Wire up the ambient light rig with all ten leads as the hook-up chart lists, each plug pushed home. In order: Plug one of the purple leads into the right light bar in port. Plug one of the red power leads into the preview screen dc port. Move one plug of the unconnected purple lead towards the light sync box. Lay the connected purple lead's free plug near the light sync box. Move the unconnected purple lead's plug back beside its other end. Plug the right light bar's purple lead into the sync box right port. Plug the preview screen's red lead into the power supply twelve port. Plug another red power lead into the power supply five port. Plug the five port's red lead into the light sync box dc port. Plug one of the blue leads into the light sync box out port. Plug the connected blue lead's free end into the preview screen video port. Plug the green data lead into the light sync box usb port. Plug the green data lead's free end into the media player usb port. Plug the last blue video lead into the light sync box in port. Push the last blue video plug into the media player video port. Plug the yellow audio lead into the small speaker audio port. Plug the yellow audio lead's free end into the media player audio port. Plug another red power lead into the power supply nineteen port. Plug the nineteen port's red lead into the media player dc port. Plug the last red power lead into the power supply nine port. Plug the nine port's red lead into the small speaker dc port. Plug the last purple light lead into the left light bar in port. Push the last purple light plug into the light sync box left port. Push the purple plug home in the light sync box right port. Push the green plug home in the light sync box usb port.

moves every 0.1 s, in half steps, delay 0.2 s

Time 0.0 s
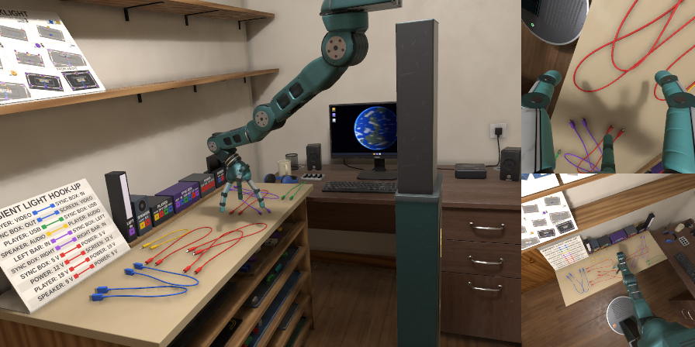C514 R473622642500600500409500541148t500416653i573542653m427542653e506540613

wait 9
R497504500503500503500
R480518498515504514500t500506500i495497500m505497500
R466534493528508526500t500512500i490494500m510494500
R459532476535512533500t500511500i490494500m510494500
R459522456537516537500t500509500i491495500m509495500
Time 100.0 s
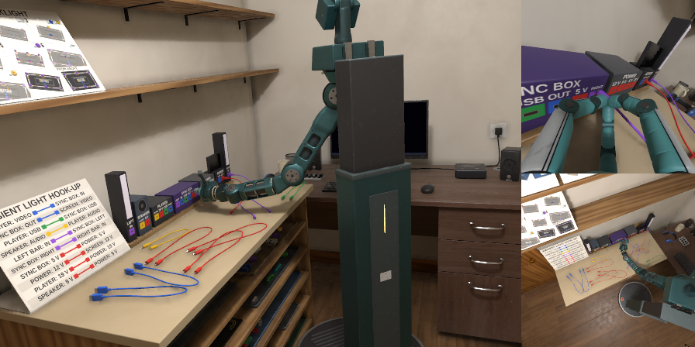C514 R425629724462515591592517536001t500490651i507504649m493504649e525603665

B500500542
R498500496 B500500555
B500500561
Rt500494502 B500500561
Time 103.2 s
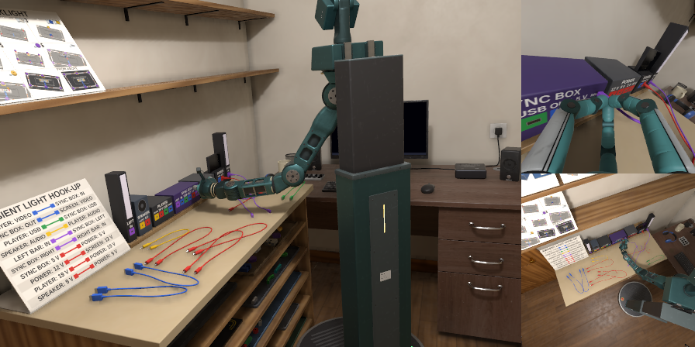C514 R424625724462515591592517535000t500492651i507504649m493504649e525604665

R500504500
R500514500e500516500
R500524500e500528500
R500526500e500530500
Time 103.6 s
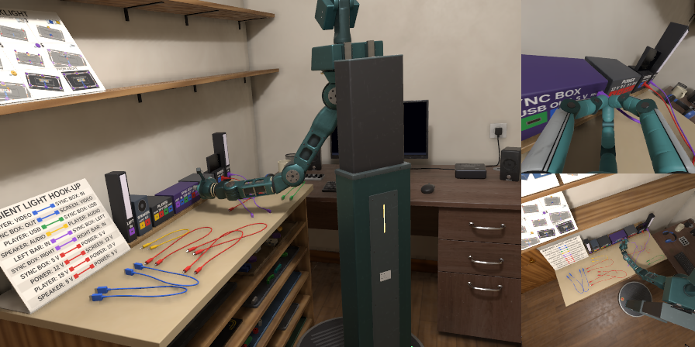C514 R424626724462515591592517535000t500492651i507504649m493504649e525604665

R499514501e500516500
R500504500e500504500
hold
hold
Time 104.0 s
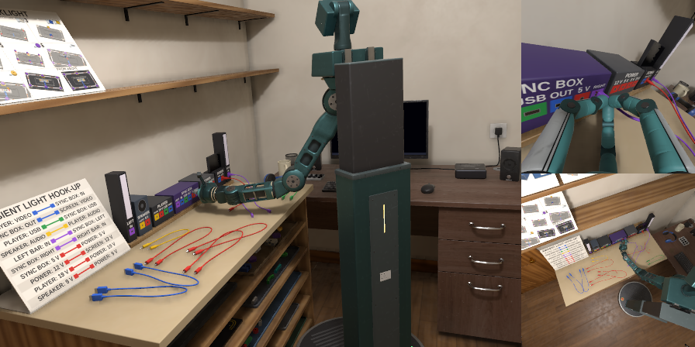C514 R424630724462515591592517535000t500492651i507504649m493504649e525609665

hold
R527484492486504515500
R553466484473510529500
R564462480465512533500
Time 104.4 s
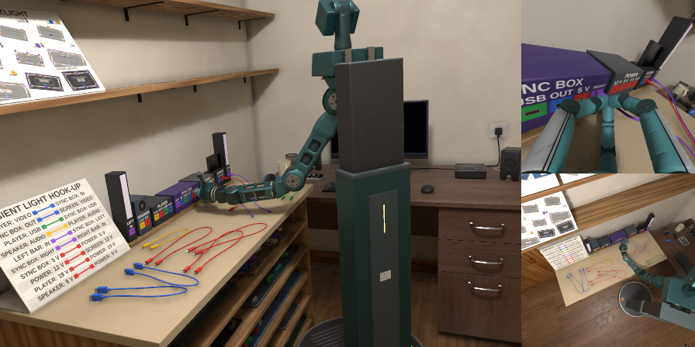C514 R425629724463515591592518535000t500492651i507504649m493504648e525609665

R560466482460510529500
R545474490457508523500
R527482497455506519500
R507490507454502512500
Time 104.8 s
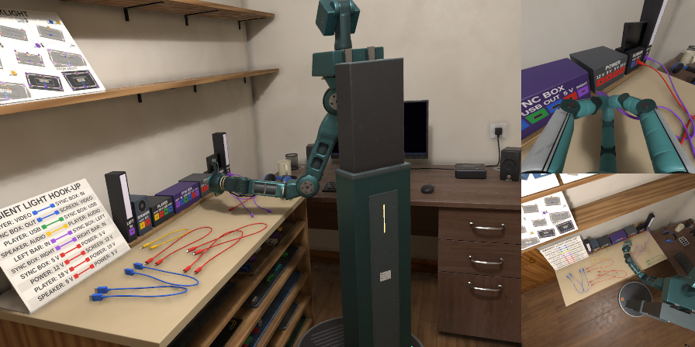C514 R438623720464533587587546519000t500492651i507504649m493504649e538615662

R491496513454498506500
R470504518456494500500
R456512522464494494500
R462514517490502491500
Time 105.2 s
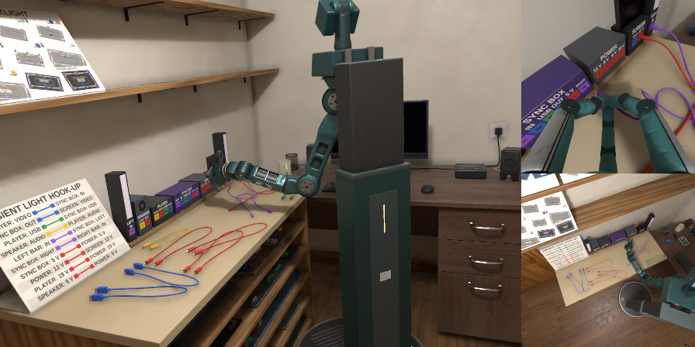C514 R438621721461557572583556500000t500492651i507504649m493504649e538615664

R475514507519512488500
R484516499535514486500
R486516498539510484500
R487520499542506484500
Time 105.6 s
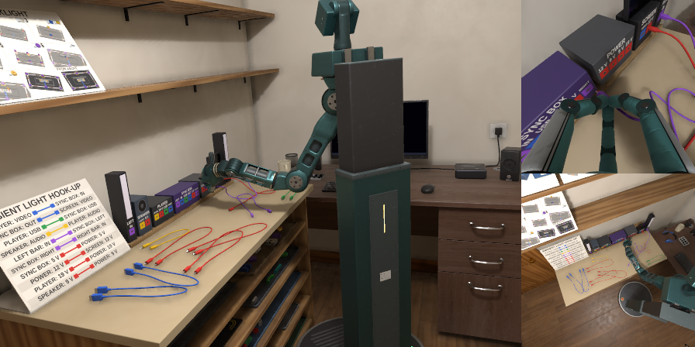C514 R431625724469561573587549496000t500492651i507504649m493504649e529610667

R487522499542502484500
R487522499542496481500
R487524499542490478500
R487526502539488479500
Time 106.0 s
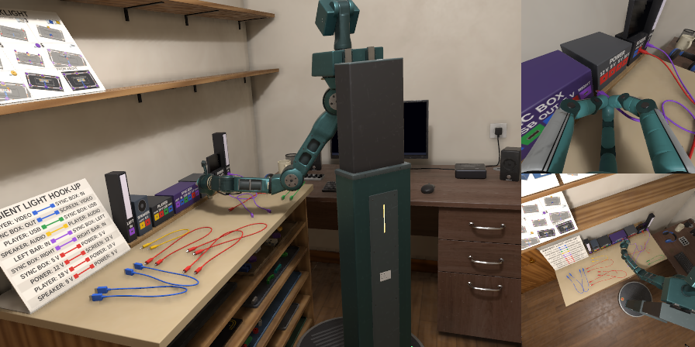C514 R429629724478539590592538507000t500492651i507504649m493504649e523608664

R487528505533486479500
R492518506521490486500
R497506503
hold
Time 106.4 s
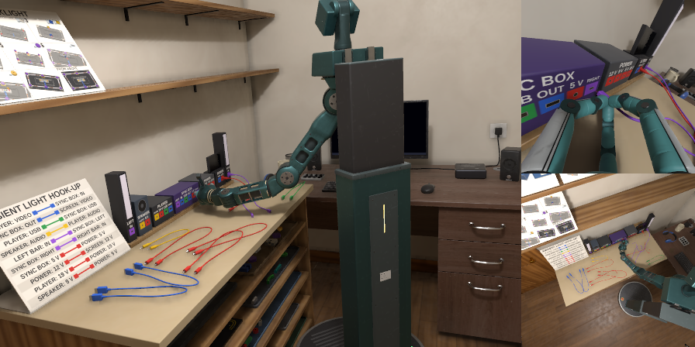C514 R426634725474518595596519523000t500492651i507504649m493504649e519605664

hold
R500500500499498501500
R501498499500494503500
R501498499499492504500
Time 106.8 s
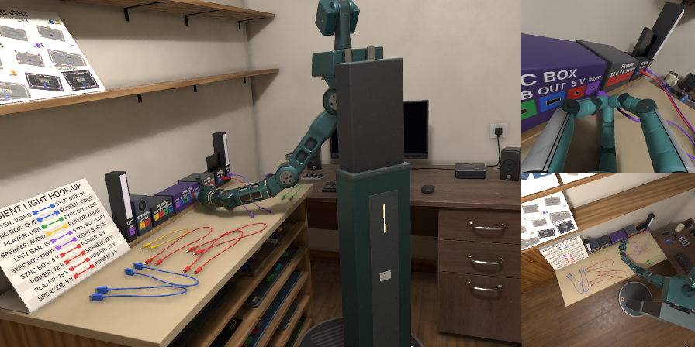C514 R426634725473517595595518524000t500492651i507504649m493504649e519604665

R501498499499490504500
R499498499502492504500
R496498502
R492498503
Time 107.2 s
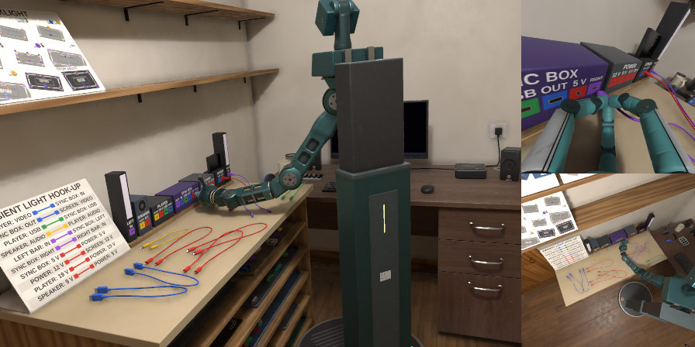C514 R426634725467516593593521529000t500492651i507504649m493504649e522607665

R490498505
R492500503
R492500503
R489500503
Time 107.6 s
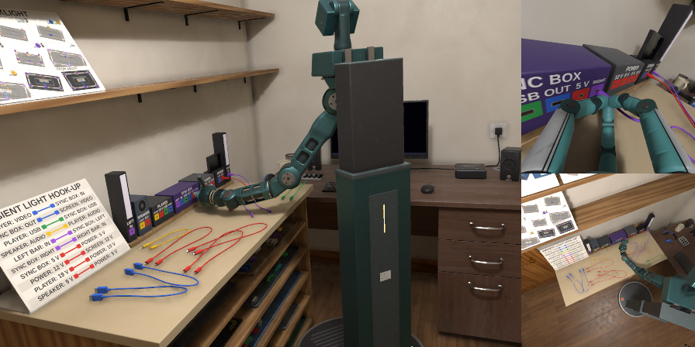C514 R424634725466515593593521530000t500492651i507504649m493504649e521606665

R485500505
R483500506
R485498508
R483498509
